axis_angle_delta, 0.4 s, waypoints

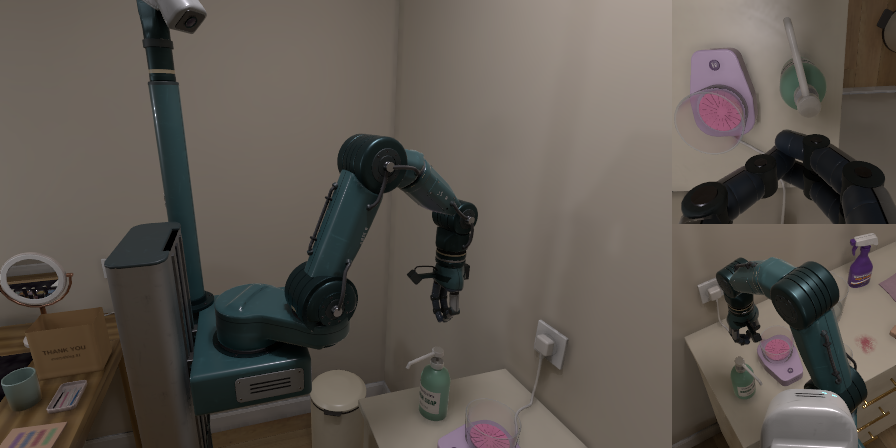R 463 -13 281, 0 0 -100, 0 100 0, 0, tips 0 -1 120, 10 2 122, -10 2 122. Camera 56 -636 718, 25 92 -31, 97 -26 -1

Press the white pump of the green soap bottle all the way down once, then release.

position: -0.1 2.8 -3.4; rotation: 0.84 -0.46 0.29 0.3; thumb: 0.0 1.2 -0.7; index: 0.0 -0.9 -0.5; middle: 0.0 -0.9 -0.5
